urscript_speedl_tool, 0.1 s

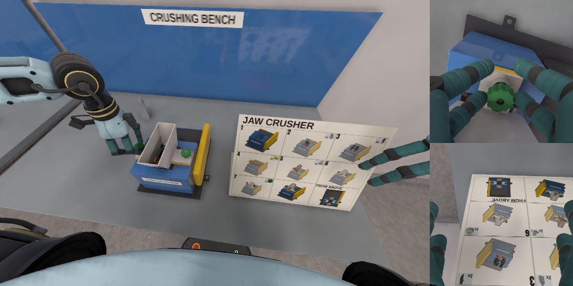R 387 271 124, 0 100 0, -100 0 9, 112, tips 19 -66 131, 19 66 131, -19 66 131, -19 -66 131. L -252 356 259, 0 100 0, -17 0 99, 16, tips 19 18 130, 19 -14 129, -19 -21 131, -19 20 130. Camera 542, 0 79 61, 100 0 0

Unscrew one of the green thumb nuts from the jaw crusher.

speedl(in_tool([-0.001, 0.001, 0.000, 0.00, 0.00, 0.00]), a=5) # right
rq_move(0) # right
set_thumb([0.000, 0.000, 0.000]) # right
set_index([0.000, 0.000, 0.000]) # right
set_middle([0.000, 0.000, 0.000]) # right
set_ring([0.000, 0.000, 0.000]) # right
speedl(in_tool([-0.003, 0.028, 0.002, 0.01, 0.00, 1.42]), a=5) # left
rq_move(162) # left
set_thumb([0.000, 0.000, 0.000]) # left
set_index([0.000, 0.000, 0.000]) # left
set_middle([0.000, -0.012, 0.008]) # left
set_ring([0.000, 0.022, 0.000]) # left
